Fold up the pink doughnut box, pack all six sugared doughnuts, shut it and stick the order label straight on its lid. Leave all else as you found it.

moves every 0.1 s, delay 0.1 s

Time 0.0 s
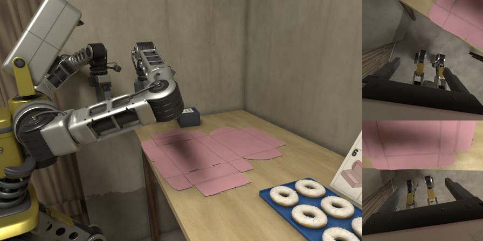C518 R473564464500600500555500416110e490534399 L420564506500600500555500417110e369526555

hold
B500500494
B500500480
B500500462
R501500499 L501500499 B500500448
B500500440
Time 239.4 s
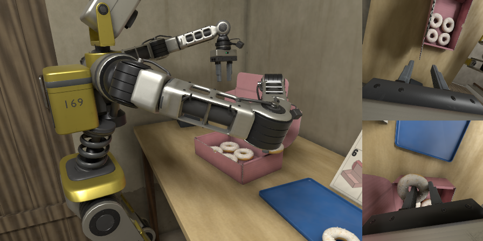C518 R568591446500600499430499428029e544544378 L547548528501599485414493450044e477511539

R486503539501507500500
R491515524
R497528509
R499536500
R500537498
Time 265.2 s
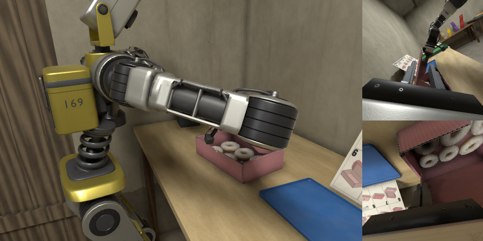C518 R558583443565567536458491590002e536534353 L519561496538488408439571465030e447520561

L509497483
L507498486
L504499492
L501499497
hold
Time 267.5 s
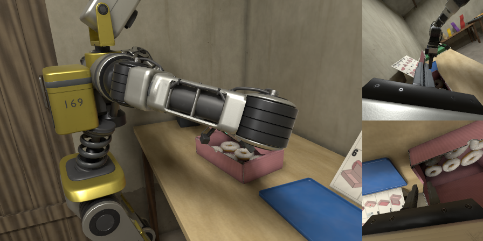C518 R551588436551581529459493591024e534532350 L523559489537487408439571465002e450520559

R503508460492499511503 L500501500500500500500
R509500470493493507500 L499503499503500495500
R511491488494486502496 L497505498507500490500
R511486496495482500500 L496507498508500487500
R511486496495482500494 L496507498508500487500
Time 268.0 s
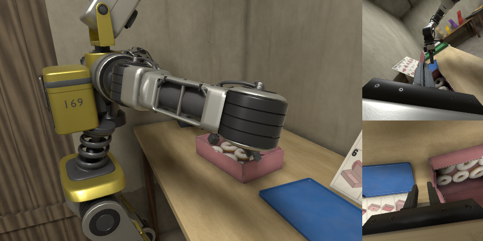C518 R554586424538589526445499583020e525527339 L521561488536489407448580471002e450521560

R511486497495482500500 L496508498508500486500
R511487497494482499500 L497507498509500486500
R511486497495481499500 L497507499509500486500
R511486497495481499497e500492499 L498507499509500486500
R511485497495482499507 L497507499509500486500
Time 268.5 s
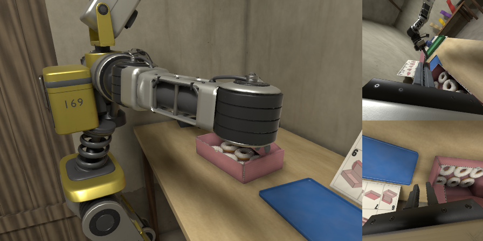C518 R560579422529591529420506560015e524523337 L519564487533494406470594483002e449523560

R510485497494482499500 L497508498509500485500
R510486497494482500500 L496509498509500485500
R510486497495482500496 L497508499509500485500
R507488500495482499500 L497508499509500485500
R501491502495482499497 L497509499509500485500
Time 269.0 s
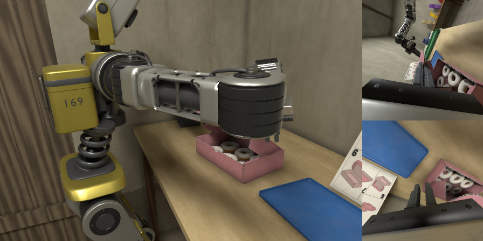C518 R564571420520594528405511529011e526521338 L518569486532500405496600498002e448525560

R496492505495482500500 L498509500509500486500
R493493507495482500500 L498509500509500486500
R492494508495482499500 L498509500509500485500
R491495508495482499500 L499509500510500485500
R491494507494482500503 L499509500510500485500
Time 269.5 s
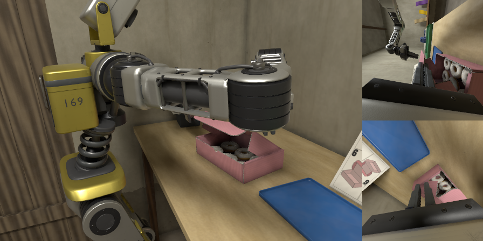C518 R561568424512596524401513495010e530521343 L517574486533506406522597513002e446527561

R491494507494482500500 L499510500509500485500
R492494507495482499494 L500510500509500485500e500501500
R492494507495482500500 L500509500509500486500e501498500
R492494507495482500500e508494512 L501508501510500486500
R490495509495482500500e508493512 L501509501510500485500
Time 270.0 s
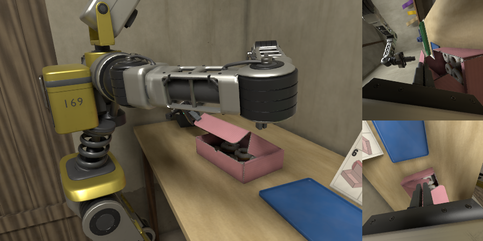C518 R557564428505598517408511461005e535519349 L517578486535511407546584527002e446528561

R485499516495482499500 L500509501510500485500e499502500
R480504525495482499495 L500509500510500485500e501499500
R478505530495482500500 L501508501510500485500
R477505531495482500500 L501509501510500485500e500502500
R477506530495482500500 L501510501511500484500e500501500
